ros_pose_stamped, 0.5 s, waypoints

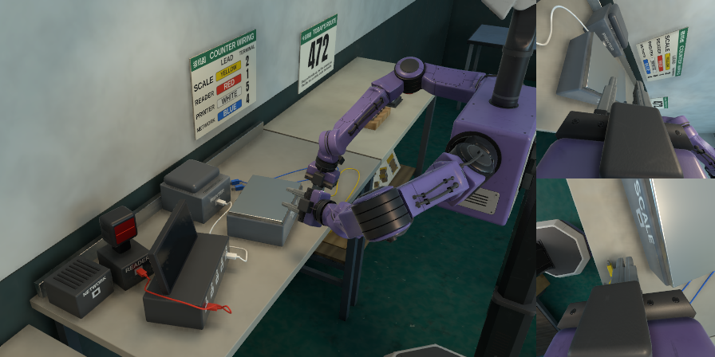R 517 64 65, 15 18 -97, 99 4 16, 3. L 508 244 181, 94 -30 -18, -1 -52 85, 32. Base. Camera -75 1326 992, 44 -73 -52, -85 -52 1
right_pose: {position: {x: 0.5168, y: 0.0642, z: 0.0648}, orientation: {x: -0.681, y: -0.722, z: -0.118, w: 0.006}}
right_gripper: {position: 0.0034}
left_pose: {position: {x: 0.5076, y: 0.2435, z: 0.1813}, orientation: {x: 0.715, y: 0.276, z: 0.500, w: 0.402}}
left_gripper: {position: 0.0319}
base: {forward: 0.0000, left: 0.0000, turn_left: 0.000}

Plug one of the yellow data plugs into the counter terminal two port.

right_pose: {position: {x: 0.5131, y: 0.0622, z: 0.1343}, orientation: {x: -0.755, y: -0.633, z: -0.143, w: 0.093}}
right_gripper: {position: 0.0004}
left_pose: {position: {x: 0.4947, y: 0.1851, z: 0.1569}, orientation: {x: 0.715, y: 0.276, z: 0.500, w: 0.402}}
